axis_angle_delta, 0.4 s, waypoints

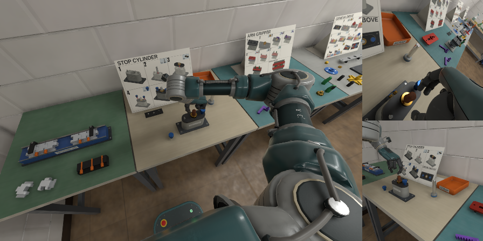R 498 -229 163, 0 0 -100, 29 -96 0, 38, tips 15 21 124, 24 74 125, 6 73 125, -10 40 66, -21 39 60. Base. Head -20 55. Camera 121 -29 671, 54 -20 -82, -34 -94 0

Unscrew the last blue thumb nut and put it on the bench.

position: 1.3 -5.7 -0.3; rotation: -0.01 0.01 -1.00 42.7; gripper: 3.8; thumb: 0.0 0.0 0.0; middle: 0.0 0.0 0.0; little: 0.0 0.0 0.0
base: 0.0 0.0 0.0
